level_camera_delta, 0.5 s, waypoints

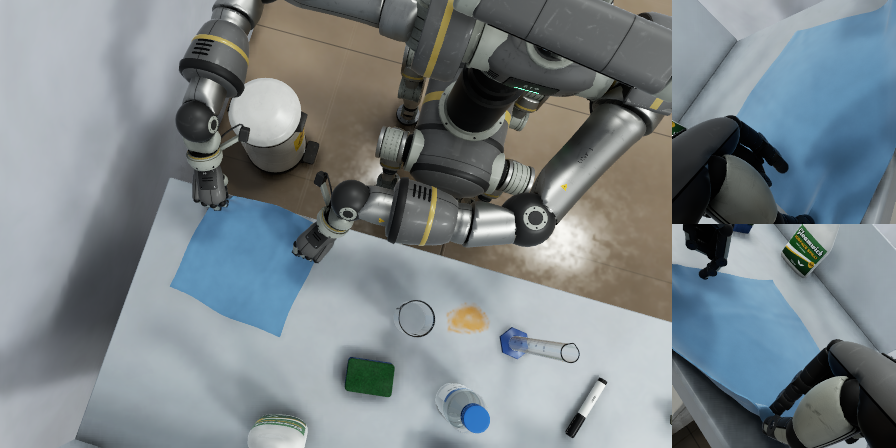R -229 1006 226, 0 100 -4, 4 -4 -100, 0, tips 13 31 104, 14 43 105, 5 38 55, -9 35 49, -18 35 45. L -51 1034 137, 0 100 0, 75 0 66, 26, tips 12 -13 104, 12 -66 105, 6 -36 62, -8 -33 56, -18 -33 50. Camera 1059, 0 99 17, 100 0 0

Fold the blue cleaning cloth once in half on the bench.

R500500500500500500501t500506498i501494498m500500500r500500500l500500500 L510514509t500500500i500500500m500500499r500500499l500500500
